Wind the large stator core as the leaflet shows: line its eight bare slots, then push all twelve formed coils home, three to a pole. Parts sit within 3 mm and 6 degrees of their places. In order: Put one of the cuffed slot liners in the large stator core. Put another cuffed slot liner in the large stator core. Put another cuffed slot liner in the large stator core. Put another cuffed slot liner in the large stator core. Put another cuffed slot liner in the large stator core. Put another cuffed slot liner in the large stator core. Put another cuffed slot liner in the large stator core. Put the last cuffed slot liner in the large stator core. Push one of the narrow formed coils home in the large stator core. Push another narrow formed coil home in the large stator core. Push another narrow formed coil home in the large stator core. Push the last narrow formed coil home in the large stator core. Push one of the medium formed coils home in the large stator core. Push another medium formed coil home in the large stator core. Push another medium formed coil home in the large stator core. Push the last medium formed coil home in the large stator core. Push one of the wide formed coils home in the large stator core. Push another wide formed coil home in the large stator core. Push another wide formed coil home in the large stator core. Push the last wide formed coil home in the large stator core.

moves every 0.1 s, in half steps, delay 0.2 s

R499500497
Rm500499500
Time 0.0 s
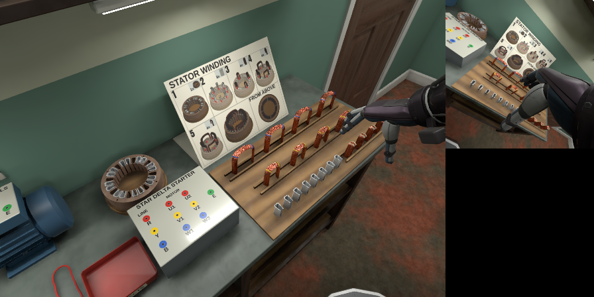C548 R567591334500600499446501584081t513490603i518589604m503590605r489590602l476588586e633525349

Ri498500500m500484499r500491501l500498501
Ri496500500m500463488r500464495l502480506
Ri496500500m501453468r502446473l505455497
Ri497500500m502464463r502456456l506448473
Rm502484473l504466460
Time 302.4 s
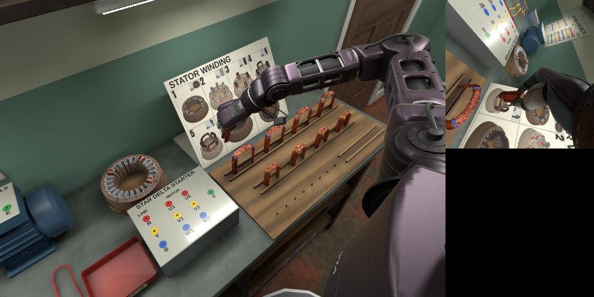C548 R497622382483589542407500462000t513530605i514547606m505537557r491535551l482534546e591570372

hold
hold
hold
R502500497
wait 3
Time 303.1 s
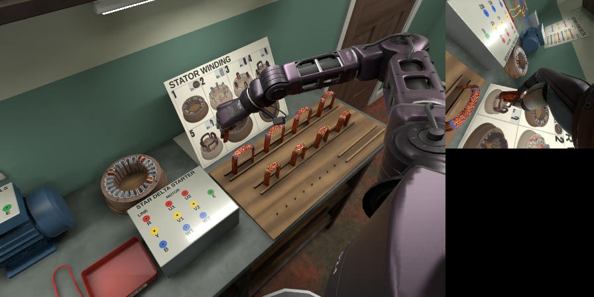C548 R497622381483589542408500462000t513530605i514547606m505537557r491535551l482534546e590570372

R485500491500494500500
R465500484500486500500
R447500475501478498500
R436500471503474499500
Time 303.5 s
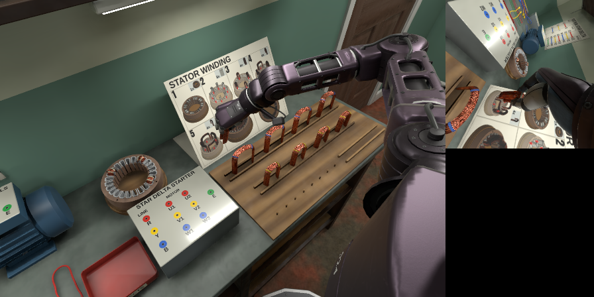C548 R495622380481589541409500459000t513530605i514547606m505537557r491535551l482534546e589570373

R430500469502474501500
R430500469499472502500
R429500467500472500500
R427500466500472500500
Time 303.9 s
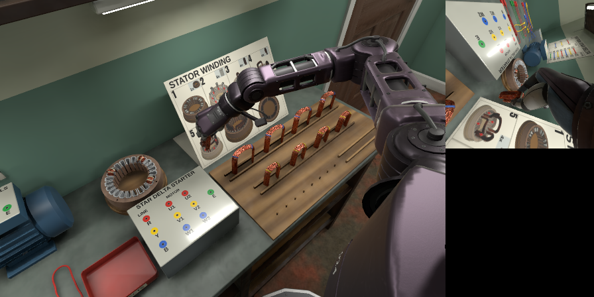C548 R481623375474589538418500443000t513530605i514547606m505537557r491535551l482534546e577572376

R427502466502472501500
R428502468502472501500
R430500469500474500500
R429500467500472500500e419486491
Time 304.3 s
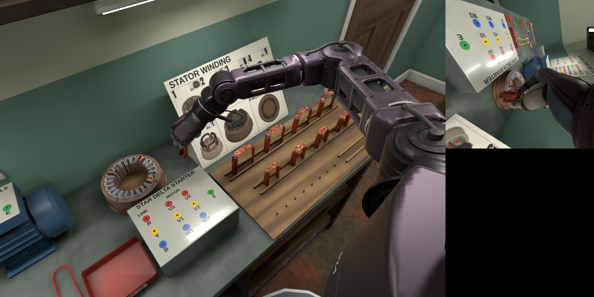C548 R465623368467589531432501427000t513530605i514547606m505537557r491535551l482534546e561575377

R429502467500474500500
R430500469502476501500
R432506466500482500500
R431508468498488499500
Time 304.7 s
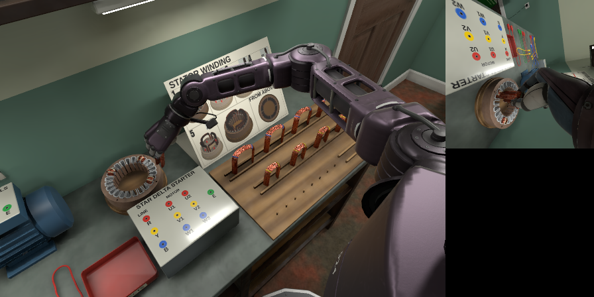C548 R451623362462589525445501416000t513530605i514547606m505537557r491535551l482534546e544574375

R432512466498490499500
R433514464500492500500
R433512464500492500500
R434514467501492498500e424508445
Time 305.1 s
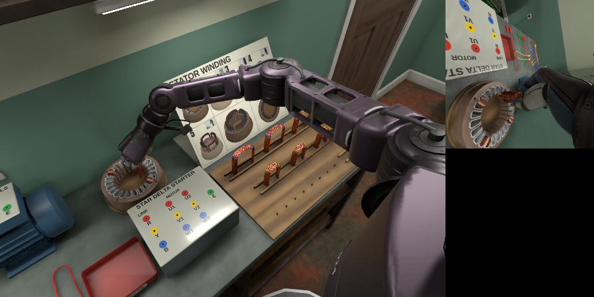C548 R435626354461590519456500410000t513530605i514547606m505537557r491535551l482534546e528578369

R448522474499494497500
R463528480500496500500
R483532490
R495528497
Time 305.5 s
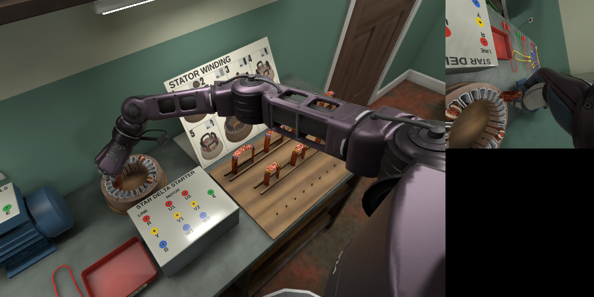C548 R422631348461591516461500408000t513530605i514547606m505537557r491535551l482534546e512581358

R501516498
hold
hold
R501498498
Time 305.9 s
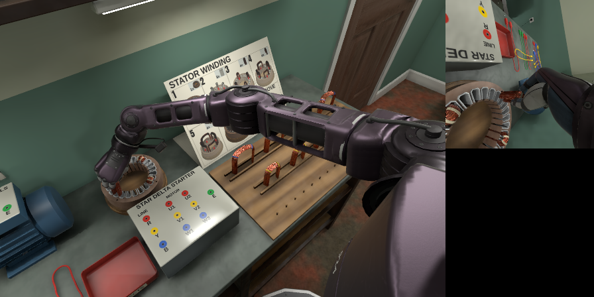C548 R420636348461590516461500408000t513530605i514547606m505537557r491535551l482534546e509584354

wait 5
R502496497
hold
hold
hold
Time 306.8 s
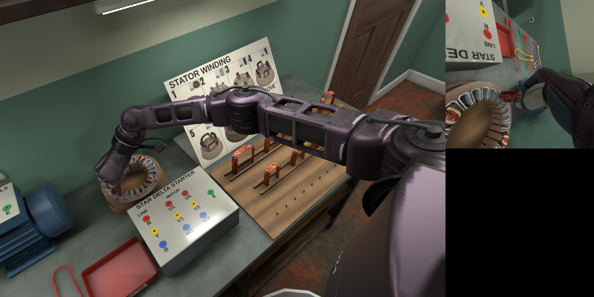C548 R420636348461590516461500408000t513530605i514547606m505537557r491535551l482534546e509584354

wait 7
R498498499502500492500
R496500500506500483500
R492500498507500481500
R495500497507500485500
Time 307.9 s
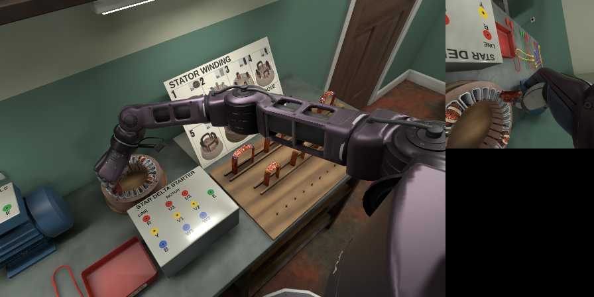C548 R421636348462591517461501408000t513530605i514547606m505537557r491535551l482534546e508584353

R499500497503500490500
hold
R501498498
hold
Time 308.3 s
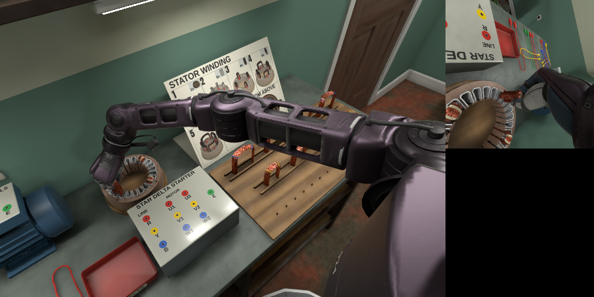C548 R420636348473594520462509408000t513530605i514547606m505537557r491535551l482534546e502582346

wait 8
R502498497503498499500
R502500497
R502502497
R502504497
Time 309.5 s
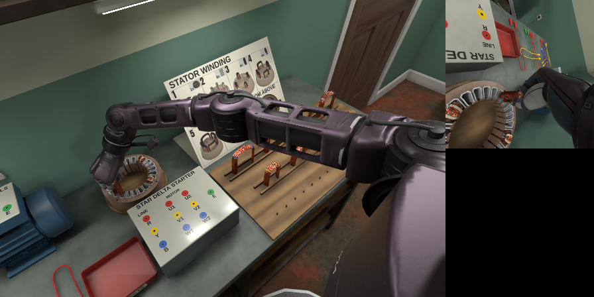C548 R420636348473594521462510408000t513530605i514547606m505537557r491535551l482534546e502581346

R501504498
R501504498502500501500
R501504498
R501504498
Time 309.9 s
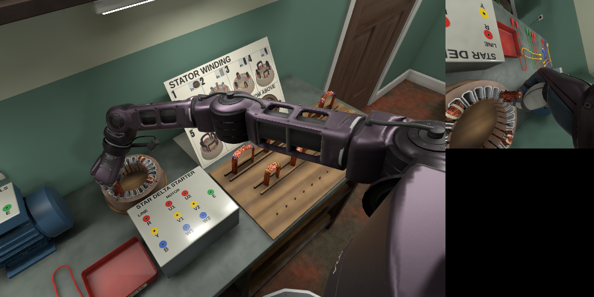C548 R420637348473594521463510408000t513530605i514547606m505537557r491535551l482534546e501582346

R501506498
R502508497
R502508497
R501510498
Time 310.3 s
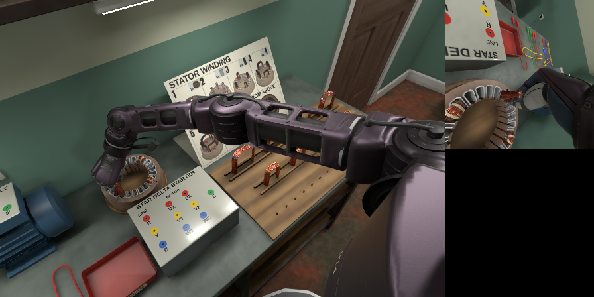C548 R420638348473594522463510408000t513531605i514547606m505537557r491535551l482534546e501583345

R501510498
R500510496
R501510498
R501510498
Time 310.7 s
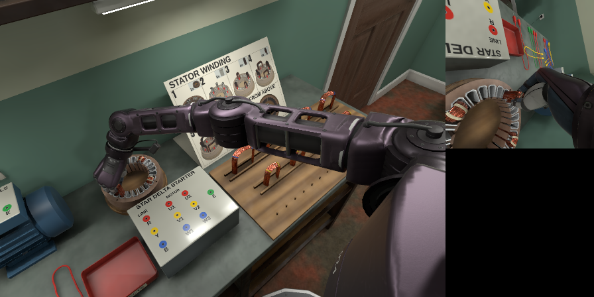C548 R420641348473594521463510408000t513531605i514547606m505537557r491535551l482534546e501584344

R502510497
R502510497
R502508497
R502504497
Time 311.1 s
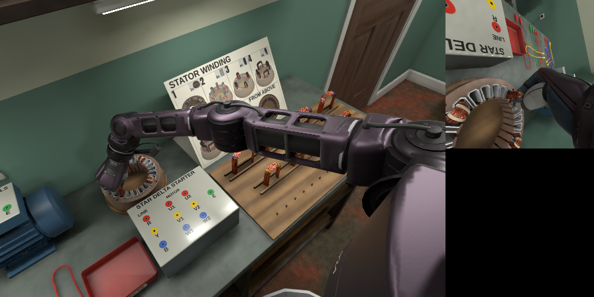C548 R420644348473594522463510408000t513531605i514547606m505537557r491535551l482534546e500585343

hold
R501500498
hold
hold
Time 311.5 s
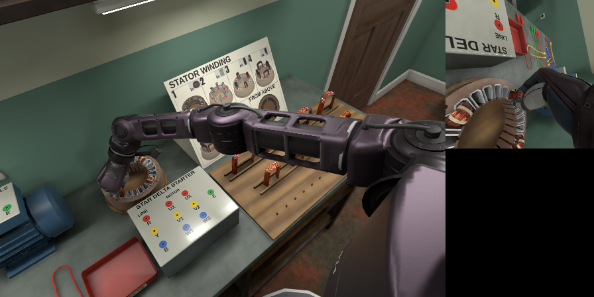C548 R420645348473594522463510408000t513531605i514547606m505537557r491535551l482534546e500586342

hold
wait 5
Rt500504499i501497499
Rt500501500i500499500
Rt500498500i500502500
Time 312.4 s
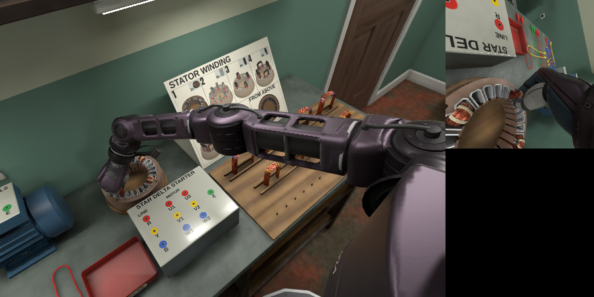C548 R420645348473594522463510408000t513531605i514547606m505537557r491535551l482534546e500586342

Rt500496500i499503500
Rt500494499i499506499m500500501
Rt500487499i499514499m500500502r500500502l500500501
Rt500488498i499514498m500499503
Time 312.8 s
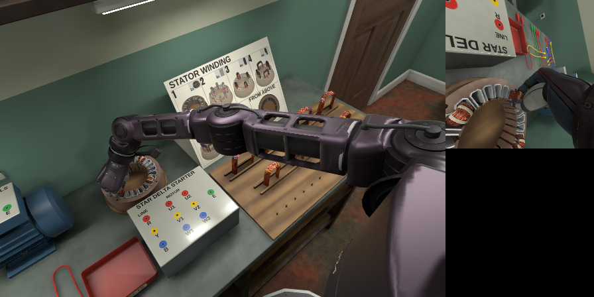C548 R420645348473594522463510408002t513528605i514549606m505537557r491535551l482534546e500586342

Rt500494499m500499503l500500501
Rt500499500i500501500m500500502r500500502l500500501
Rt500502501i500497501m500501502l500500501
Rl500500501
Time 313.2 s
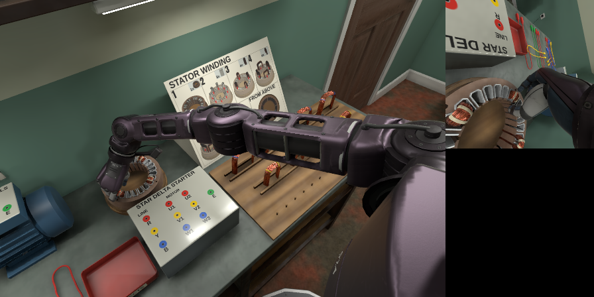C548 R420645348473594522463510408020t513516604i513563604m505536560r491535553l482534547e500586342

Rt500502500l500500501
Rr500499501
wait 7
R500492496
R499486495i500498500l501499501
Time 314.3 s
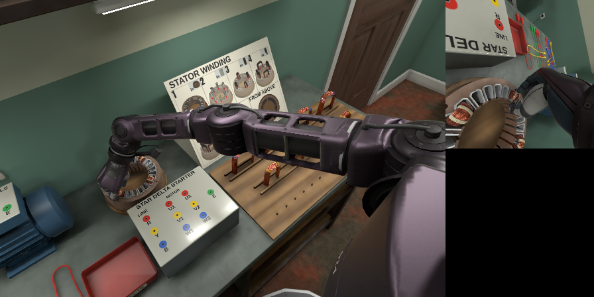C548 R420645348473594522463510408017t513519604i513560605m505537562r491534555l481534549e500586342

R497486493t500504499i500495499
R498490492t500503500i500497500l501499501
Rt500505499i500495499
Rt500500501i500500501
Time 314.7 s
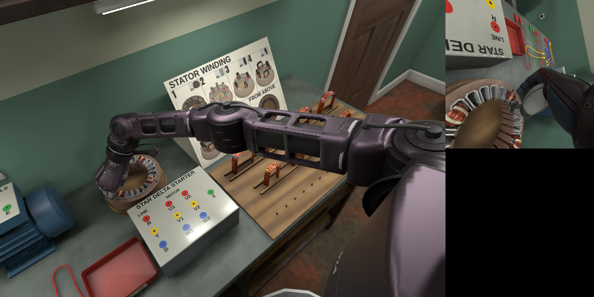C548 R419643348473594522463510408014t513521604i513557605m505537562r491534555l482533550e500585342

Rt500503499i500495499
Rt500502501i500497501
Rt500504500i500495500
Ri500496501
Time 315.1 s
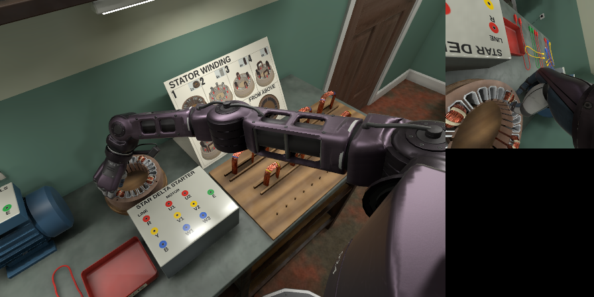C548 R419643347473594522463510408009t513524604i513554605m505537562r491534555l482533550e500585342

R499498497t500504500i501494500
Rt500504500
Rt500504500
Rt500501500i500498499
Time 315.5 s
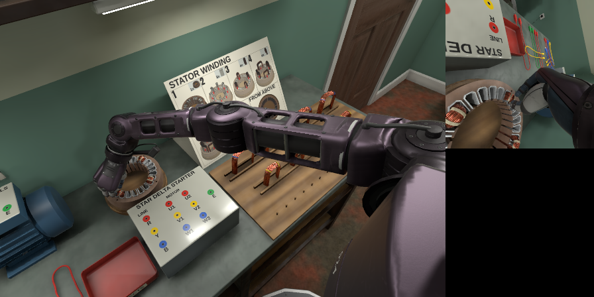C548 R419643347473594521463510408003t513527604i513549606m505537562r491534555l482533550e500585342

Rt500505499i501494498m500500499r500500499
Rt500502500i499500500m500500501r501500500
Rt500504499i500496499m500499500
Rt500508497i501492497m500500498r500500498l500500498
Rt500499501i500502501m499500500r499500500l500500501
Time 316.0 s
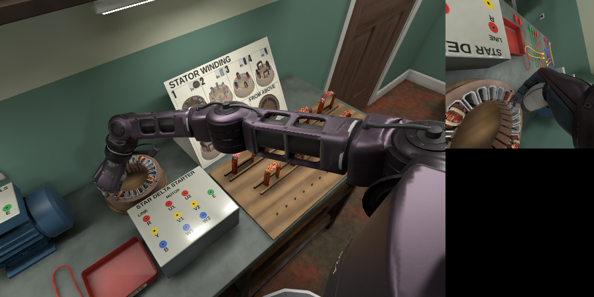C548 R419643347473594522463510408000t513532604i514545605m505537562r492534555l482533550e500585342

Rm500500501l500500501
R502502497r500500501l500500501
R502504497
R502506497
R500508496
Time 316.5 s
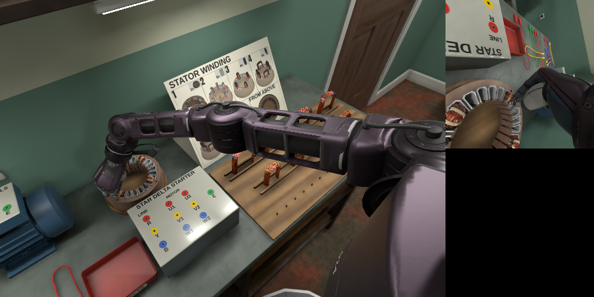C548 R419643347473594522463510408000t513531605i514546606m505536563r491533555l482533550e500585342

R500510496
R499510497
R501514498t500501499i500502499
R501500498i499502500
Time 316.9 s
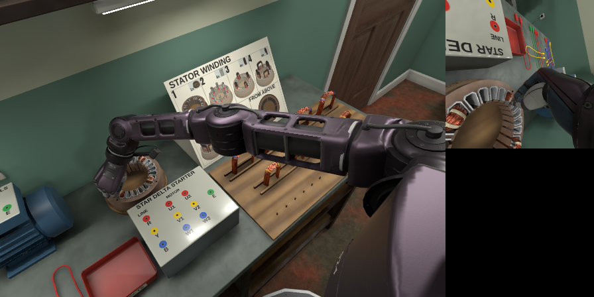C548 R419644347473594522463510408000t513531605i514546606m505536563r492534555l482533550e499586341

Rt500502499i499503500
hold
hold
Ri499502501
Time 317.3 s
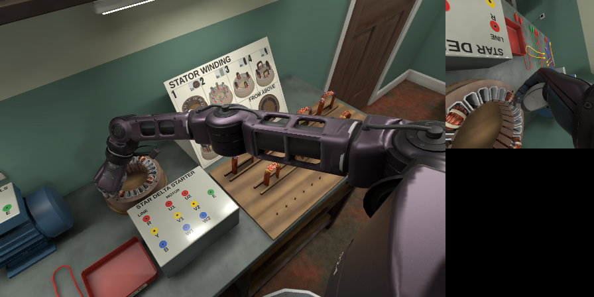C548 R419644347473594522463510408000t512531604i514547605m505536563r492534555l482533550e499586341

hold
R499490497t501504499i500498499m500500499
R499470497t502510497i502491497m500500498r500501498l500500498
R510452503500504500500t501509497r500500498
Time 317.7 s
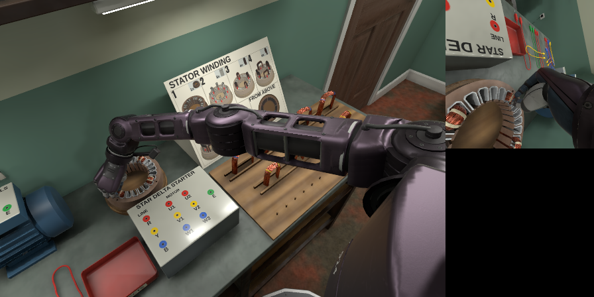C548 R419644347473594522463510408000t512531604i513548606m505536563r492534555l482533550e499586341

R534450513499512502500t500502499i500498499r500500499l500500499
R557456525495522504500t500493501i499507501m500500501r500500501l500500501
R574468533492528505500t500490501i498509501r500500502
R582476535492530505500t500487501i499512501e601478580
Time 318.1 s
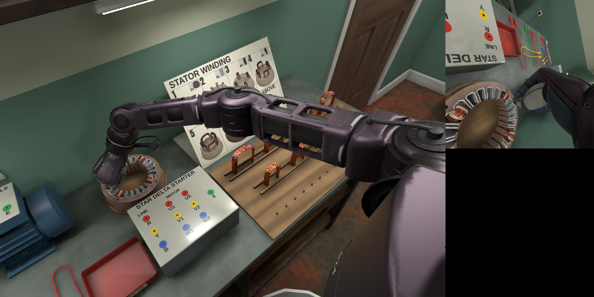C548 R423635349473594523457510410000t513535603i514545604m505536561r492534554l482533548e505582351

R583478536493532503500
R582478535493532503500t500491500i500509500
R581480537492532505500t500494500
R580482539493534503500
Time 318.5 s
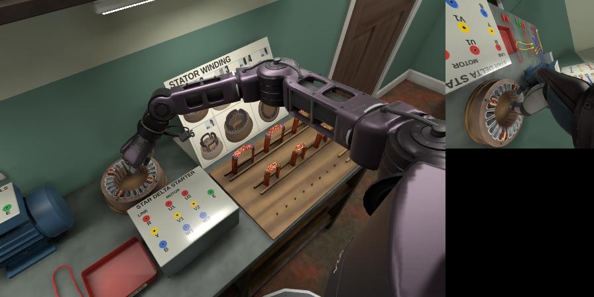C548 R438631357475594524440505420010t513523604i513556605m505536562r492534555l482533550e526578368

R578488533496534500500
R579496529497534498500
R581502528497534498500
R581502528495534497500
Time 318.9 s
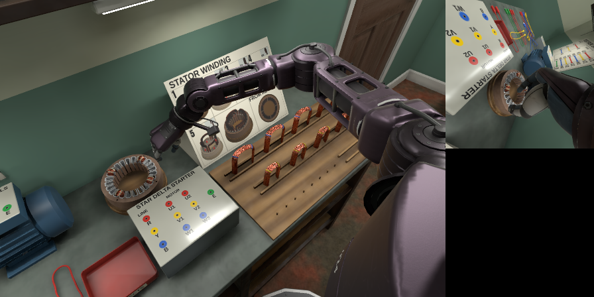C548 R457627366480594527420500440019t513518604i513561605m505536562r492534555l482533550e546574376

R581502528495536497500
R579500529497536498500
R577498528497534498500
R574496528495534497500
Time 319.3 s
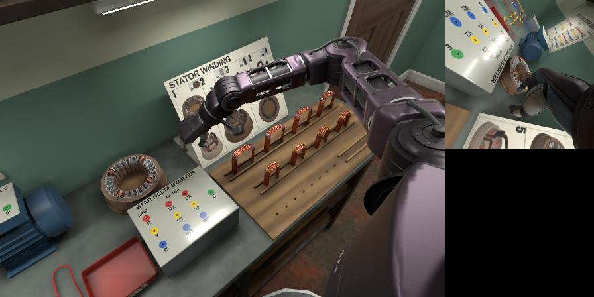C548 R475628372488595528407500462019t513517604i513561605m505536562r492534555l482533550e564573377

R573498530495534497500
R576500529497536498500
R580502527497536498500
R585500525496534500500
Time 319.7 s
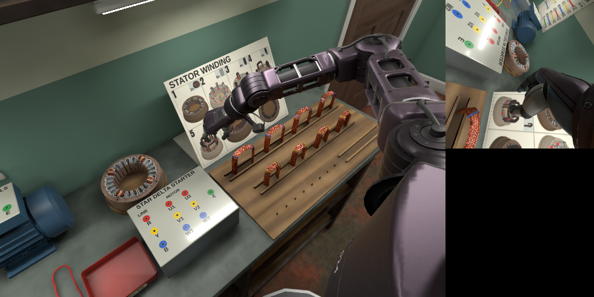C548 R492627379496596526401500487019t513517604i513561605m505536562r492534555l482533550e579571376

R589500526496534500500
R591500524496534500500e578488463
R589498523496534500500
R589496523496534500500
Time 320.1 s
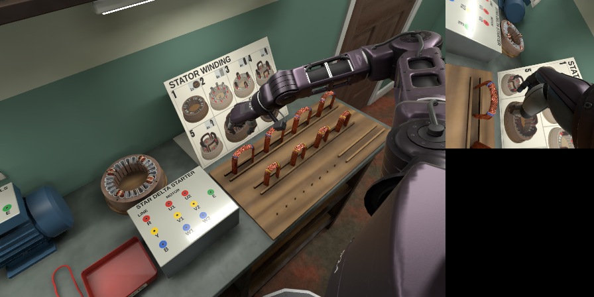C548 R511628385503597524401500513019t513517604i513561605m505536562r492534555l482533550e595568371

R591496524497534501500e568486452
R590498521497532501500
R586498524495534501500
R588502525495534501500e549490453
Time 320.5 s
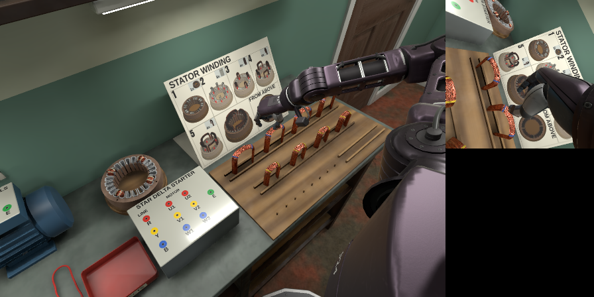C548 R531627390507598520407500537019t513517604i513561605m505536562r492534555l482533550e610565361

R588504525496534500500
R587508522497532501500
R588516520497528501500
R586520519497526501500
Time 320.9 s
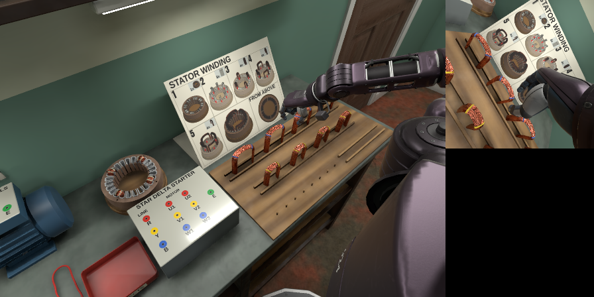C548 R550628395510599514419500559019t513517604i513561605m505536562r492534555l482533550e621562351

R585522518497526501500
R580524518499524502500e522504464
R572526516499522502500
R554528511497516501500
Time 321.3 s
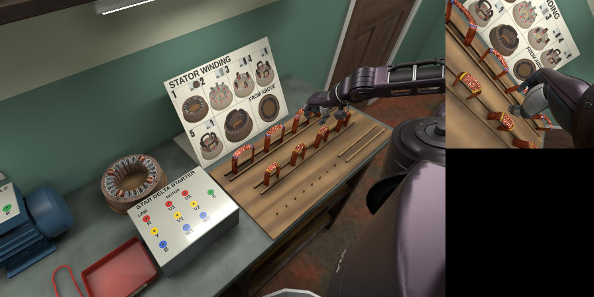C548 R569632399511599509432501573019t513517604i513561605m505536562r492534555l482533550e627561342

R527532505498508499500
R504530500
hold
hold
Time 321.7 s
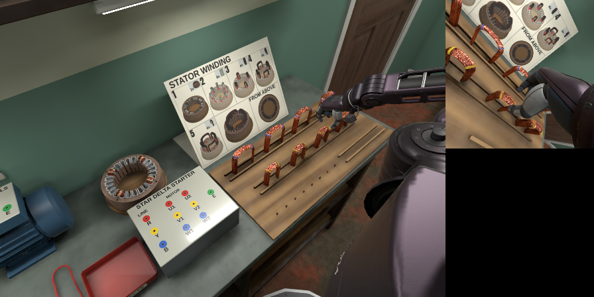C548 R579638400511599507439501579019t513517604i513561605m505536562r492534555l482533550e630562338

hold
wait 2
R495500501
hold
R496500500
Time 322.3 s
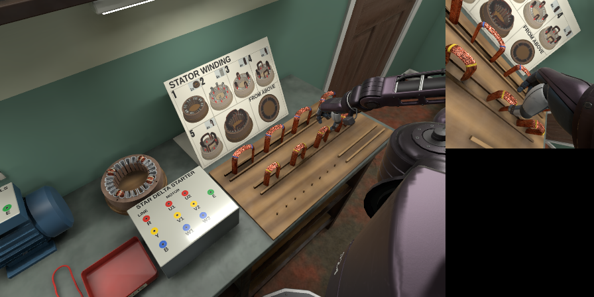C548 R579640401511599507439501579019t513517604i513561605m505536562r492534555l482533550e630563338

hold
hold
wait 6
R499506502502502501500
R499512502503504499500
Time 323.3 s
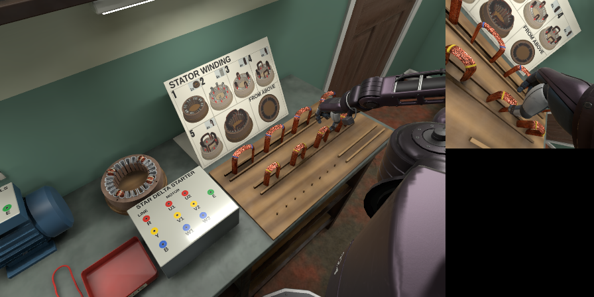C548 R578640401511599507439501579019t513517604i513561605m505536562r492534555l482533550e629564339

R499516502
R498522499
R498522499
R498520499
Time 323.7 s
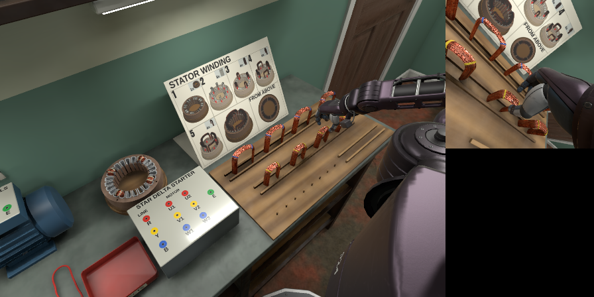C548 R579643401512599508440500580019t513517604i513561605m505536562r492534555l482533550e629566339

R498516499
R498512499
hold
hold
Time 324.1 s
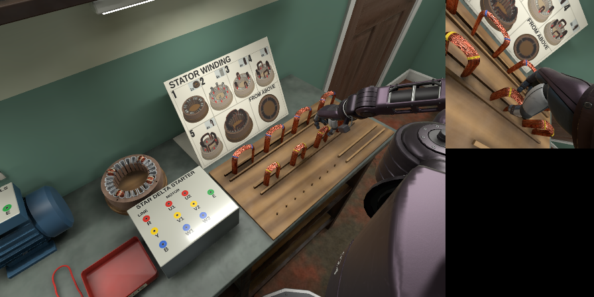C548 R579647401512599508440500580019t513517604i513561605m505536562r492534555l482533550e629569340

hold
Rt500505500i500495500
hold
Ri500495500
Rt500504500i500495500
Rt500503500i500495500
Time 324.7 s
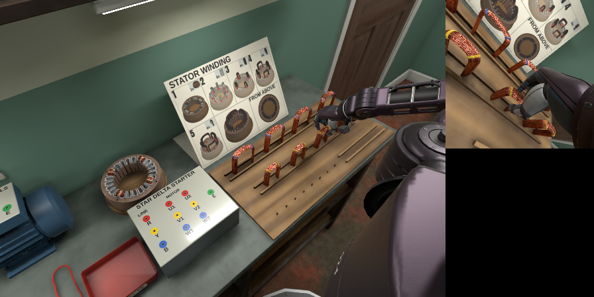C548 R579647401512599508440500580014t513521604i513558605m505536562r492534555l482533550e629569340

Rt500503500i500495500
Rt500503500i500495500
Rt500504500i500495500
Rt500504500i501494500
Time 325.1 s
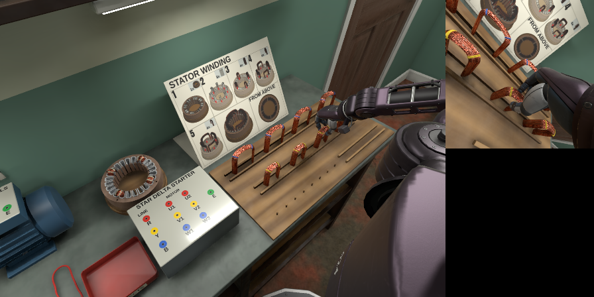C548 R579647401512599508440500580008t513524604i513553606m505536562r492534555l482533550e629569340

Rt500504500i501494500
Rt500501500i500498499
Rt500504499i500495498m500500499r500500499
Rm500500498r500500498l501500498
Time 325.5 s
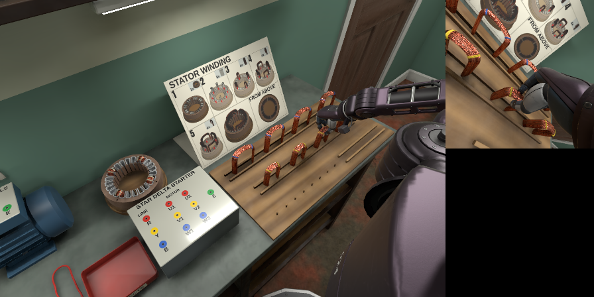C548 R579647401512599508440500580002t513527605i514548606m505536562r492534555l482533550e629569340

Rt501507498i501495498m500500497
Ri501495499r500500497
Rm500500498l500501498
Rt500505499m500500498
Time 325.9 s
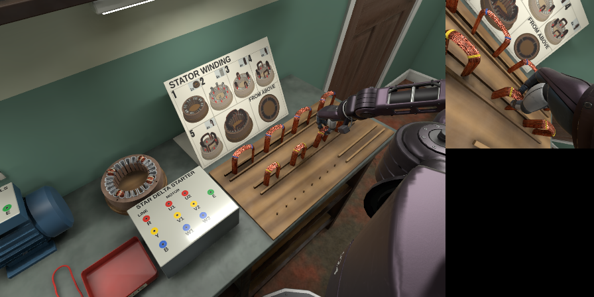C548 R579648401512599508440500580001t513528604i514546605m505537560r492534554l482533548e629569340

hold
hold
hold
hold
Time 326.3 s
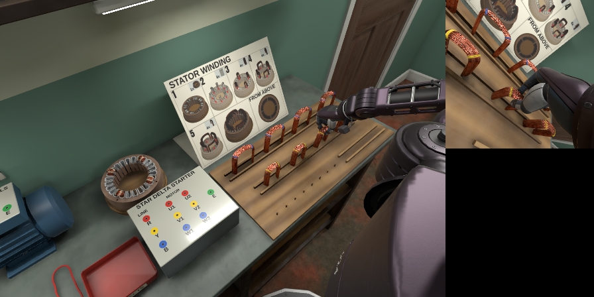C548 R579648401512599508440500580001t513528604i514546606m505537558r492534552l482534546e629569340

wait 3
R498482499
R496464500
R494446499
R488436497500498500500
R466440494500496500500e500478500
